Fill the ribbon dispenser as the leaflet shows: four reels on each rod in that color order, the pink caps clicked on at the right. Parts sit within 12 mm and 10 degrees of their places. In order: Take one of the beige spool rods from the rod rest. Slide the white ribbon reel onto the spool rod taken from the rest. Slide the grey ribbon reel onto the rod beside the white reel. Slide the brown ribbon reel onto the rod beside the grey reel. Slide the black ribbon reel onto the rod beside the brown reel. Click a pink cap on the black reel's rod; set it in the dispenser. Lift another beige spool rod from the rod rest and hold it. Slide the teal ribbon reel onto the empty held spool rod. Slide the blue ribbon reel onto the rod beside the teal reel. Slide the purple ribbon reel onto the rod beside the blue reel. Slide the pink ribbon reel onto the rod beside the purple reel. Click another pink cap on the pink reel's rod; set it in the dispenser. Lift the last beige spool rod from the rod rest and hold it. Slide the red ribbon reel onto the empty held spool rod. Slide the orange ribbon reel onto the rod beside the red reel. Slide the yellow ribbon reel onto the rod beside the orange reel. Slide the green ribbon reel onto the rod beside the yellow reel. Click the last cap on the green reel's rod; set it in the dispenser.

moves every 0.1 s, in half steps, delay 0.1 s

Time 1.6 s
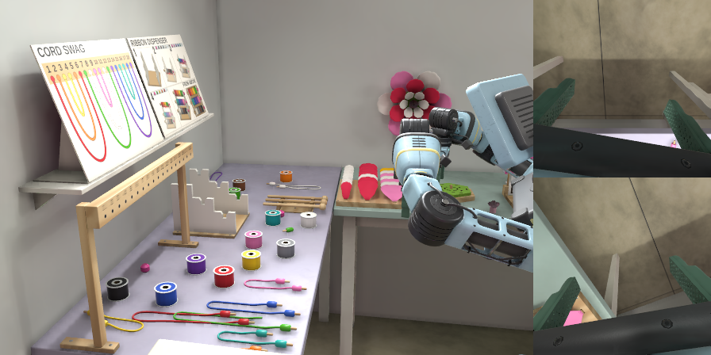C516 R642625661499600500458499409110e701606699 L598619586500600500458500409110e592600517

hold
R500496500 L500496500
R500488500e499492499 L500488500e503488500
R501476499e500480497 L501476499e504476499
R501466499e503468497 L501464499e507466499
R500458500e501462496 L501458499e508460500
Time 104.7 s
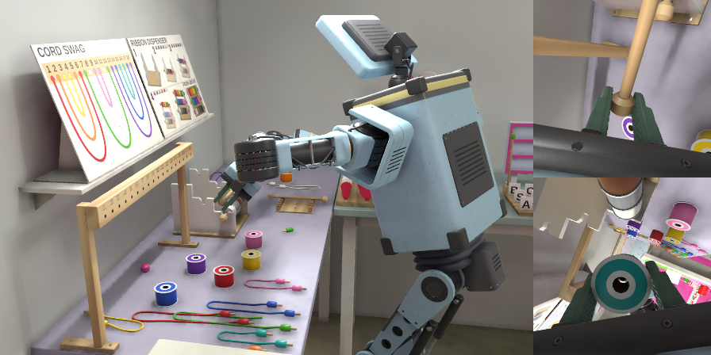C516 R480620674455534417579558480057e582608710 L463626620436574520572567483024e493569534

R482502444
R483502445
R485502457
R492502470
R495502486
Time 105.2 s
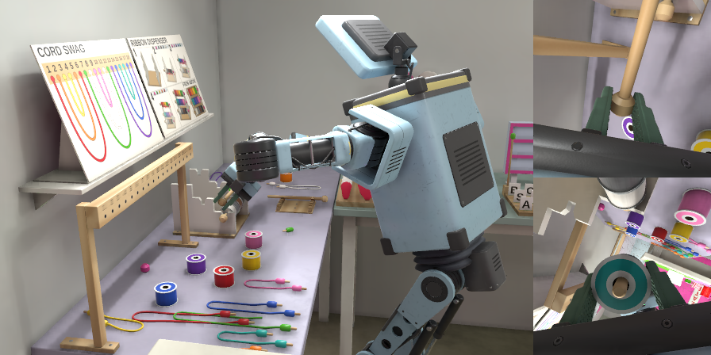C516 R476621660455534417579558480057e578607703 L463626620436574520572567483024e493569534

R499502496
R500500500
hold
R500500500500500500517
hold
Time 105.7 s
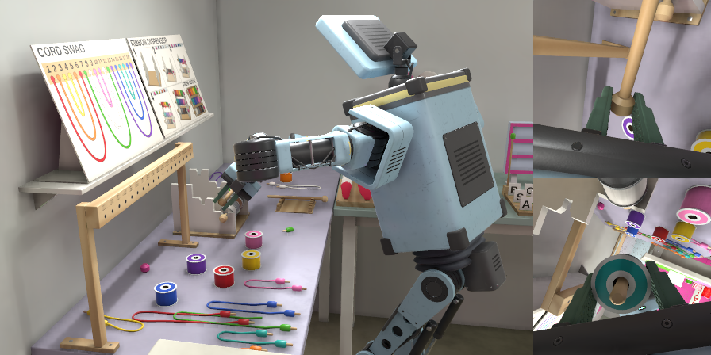C516 R476621658455534418579558480057e578607702 L463626620436574520572567483024e493569534

hold
hold
R503498506
R511498533
R521496565
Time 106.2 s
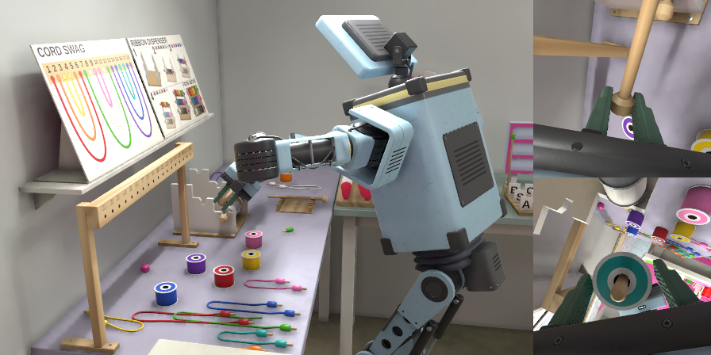C516 R476621659455534417579558480074e578607702 L463626620436574519572567483024e493569534

R531492585503498500500
R543488587507492502500
R571478568520480504500e534500558
R597468548534468507500
R612462541541460509500
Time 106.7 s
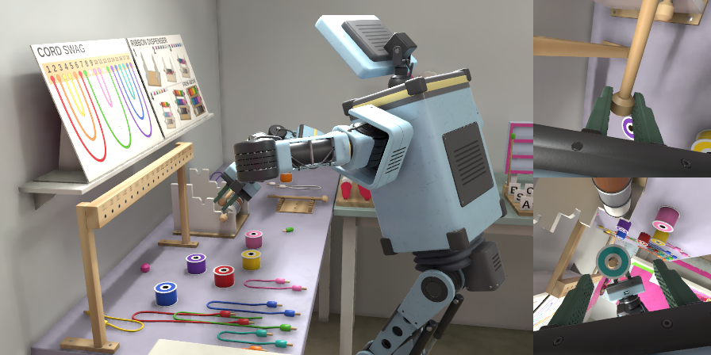C516 R489617679462542417579561494074e585608716 L463626620436574520572567483024e493569534

R618460542543456509500
R621464542543454509500
R621468542543454509500
R621474545546454510500
R621478548546452510500e556446563
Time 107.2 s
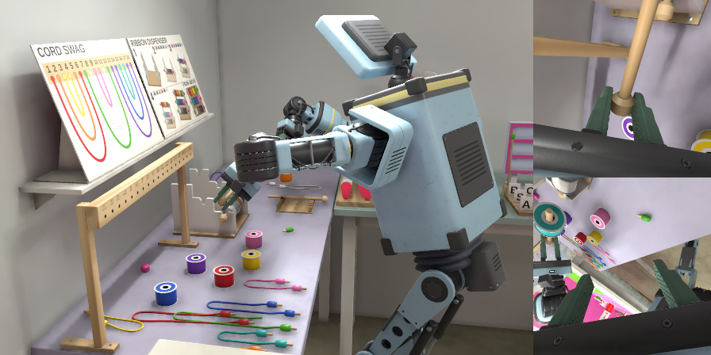C516 R522607690487571431564559549074e598601734 L463626620436574520572567483024e493569534

R622486549546452510500e571422570
R623492551546454510500e583414565
R625500552545454508500e589420554
R622508552545454508500e595426543
R622510552545454508500e597444534
